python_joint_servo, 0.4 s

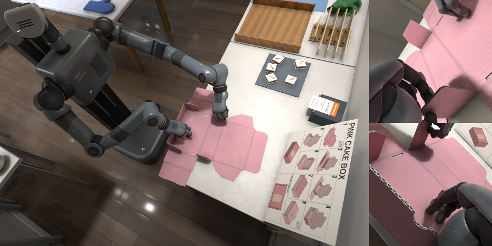R joints 30 21 -37 104 19 -84 35, 579 -48 822, -8 -1 -100, 96 25 -8, 69, tips 17 3 123, 28 90 125, 6 86 124, -13 41 63. L joints 59 24 -28 55 70 -67 -70, 752 114 851, 35 4 -94, -11 99 0, 0, tips 18 -33 108, 24 -52 109, 6 -44 75, -13 -40 67. Torso joints 582. Base. Camera 922 -344 1768, -32 33 -89, 89 43 -17
right.servo_j([0.526, 0.371, -0.645, 1.816, 0.335, -1.475, 0.616])
right.gripper.move(0.069)
right.move_thumb(0.017, 0.003, 0.123)
right.move_index(0.028, 0.090, 0.125)
right.move_middle(0.006, 0.086, 0.124)
right.move_ring(-0.013, 0.041, 0.063)
left.servo_j([1.022, 0.415, -0.487, 0.956, 1.216, -1.174, -1.221])
left.gripper.move(0.000)
left.move_thumb(0.018, -0.033, 0.108)
left.move_index(0.024, -0.052, 0.109)
left.move_middle(0.006, -0.044, 0.075)
left.move_ring(-0.013, -0.040, 0.067)
torso.move(0.582)
base.move(0.000, 0.000, 0.000)

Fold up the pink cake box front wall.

right.servo_j([0.543, 0.360, -0.656, 1.749, 0.367, -1.494, 0.604])
right.gripper.move(0.068)
right.move_thumb(0.017, 0.004, 0.123)
right.move_index(0.028, 0.091, 0.125)
right.move_middle(0.006, 0.087, 0.125)
right.move_ring(-0.013, 0.041, 0.065)
left.servo_j([1.045, 0.401, -0.489, 0.903, 1.225, -1.169, -1.245])
left.move_thumb(0.019, -0.045, 0.102)
left.move_index(0.023, -0.040, 0.101)
left.move_middle(0.006, -0.044, 0.072)
left.move_ring(-0.013, -0.040, 0.064)
torso.move(0.581)
